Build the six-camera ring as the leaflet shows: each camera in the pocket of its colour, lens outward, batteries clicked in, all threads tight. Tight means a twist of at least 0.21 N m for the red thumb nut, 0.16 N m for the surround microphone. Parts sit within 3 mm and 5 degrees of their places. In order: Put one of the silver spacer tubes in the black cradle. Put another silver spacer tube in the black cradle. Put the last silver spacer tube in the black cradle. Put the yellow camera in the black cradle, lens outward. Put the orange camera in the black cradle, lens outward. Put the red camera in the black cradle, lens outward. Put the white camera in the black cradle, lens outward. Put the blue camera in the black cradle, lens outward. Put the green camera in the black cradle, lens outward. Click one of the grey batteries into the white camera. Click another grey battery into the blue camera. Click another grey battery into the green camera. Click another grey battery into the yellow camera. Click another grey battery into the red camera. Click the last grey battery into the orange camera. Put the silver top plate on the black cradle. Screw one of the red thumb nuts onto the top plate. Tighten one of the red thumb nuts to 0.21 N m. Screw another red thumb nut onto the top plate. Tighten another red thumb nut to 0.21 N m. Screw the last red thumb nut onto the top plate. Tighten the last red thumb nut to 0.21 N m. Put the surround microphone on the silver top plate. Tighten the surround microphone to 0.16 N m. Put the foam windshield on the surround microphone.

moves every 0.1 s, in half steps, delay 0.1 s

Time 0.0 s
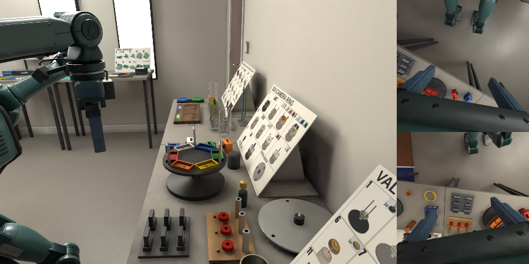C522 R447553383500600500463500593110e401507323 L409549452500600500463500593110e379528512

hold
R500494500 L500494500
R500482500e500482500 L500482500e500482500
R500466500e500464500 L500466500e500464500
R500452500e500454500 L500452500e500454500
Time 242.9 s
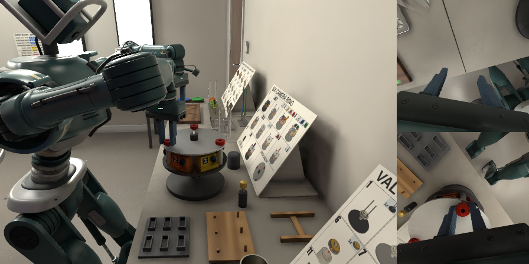C522 R476580435500600501413499549026e475518360 L477577527500600500451500413062e419526575

R504500498498618500500
R502500498500620500500e490472504
R502500496500618498500
R502500496500618500500
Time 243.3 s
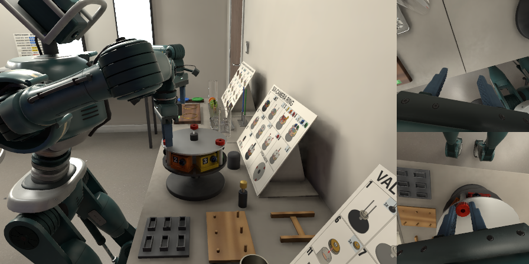C522 R476580436500600500476499597026e474513361 L477577527500600500451500413062e419526575

R502500496498620500500e490470506
R502500496498620500500
R502500496498620500500
R502500496498618500500e488470508
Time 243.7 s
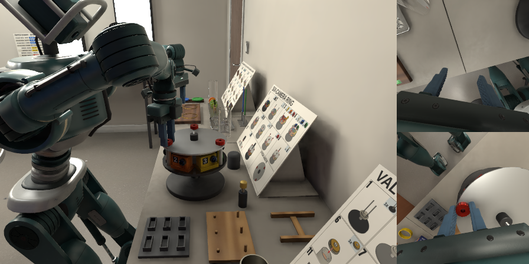C522 R476580436500600501556500583026e472508362 L477577528500600500451500413062e419526575

R502500496498618500500
R502500496498620500500
R502500496498620500500e484466514
R502500496498618500500
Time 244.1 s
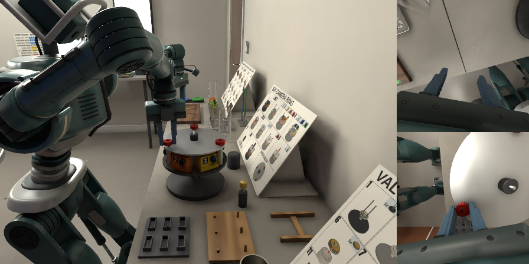C522 R476580436500600501599500514026e469502364 L477577528500600500451500413062e419526575

R502500496498620500500
R502500496498620500500e482464518
R502500496498618500500
R502500496500618500500e476460524
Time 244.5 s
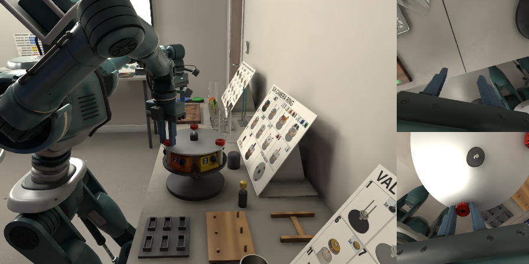C522 R476580436500600500577500436026e466495367 L477577527500600500451500413062e419526575

R500500498500620500500
R500500498500620500500
R500500496500620502500
R502500496500618502500
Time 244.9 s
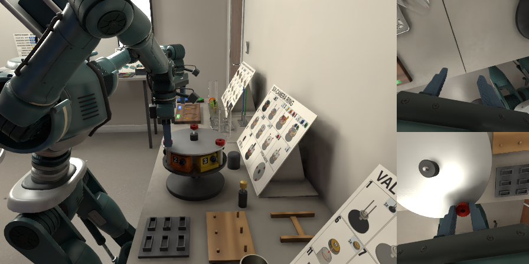C522 R476580436500600500503500400026e461488372 L477577527500600500451500413062e419526575

R502500496498610500500e467462537
R502500496498572500500
hold
hold
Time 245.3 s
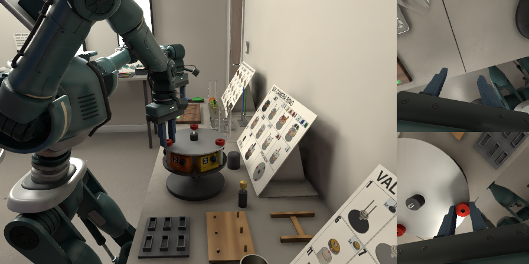C522 R476580435500600500437500422026e456481378 L477577528500600500451500413062e419526575

hold
R502500496498500500515
R502500496498500500510
hold
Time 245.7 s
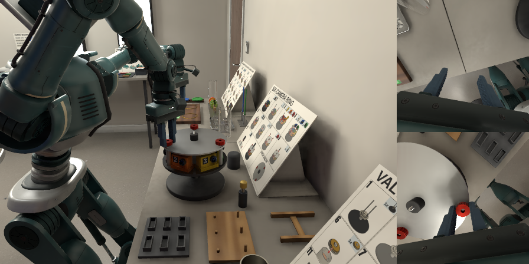C522 R476580435500600500435500424031e456481378 L477577527500600500451500413062e419526575

hold
R500500502500476500500
R500500502500430500500
R500502500500396500500
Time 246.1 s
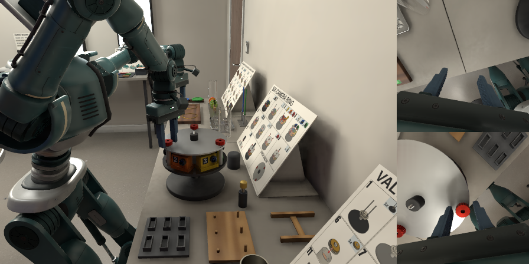C522 R476580435500600500445500416040e456481378 L477577527500600500451500413062e419526575

R500502498500386500500
R500500500500384500500
R500498500502384500500e522534472
R500498500502384500500
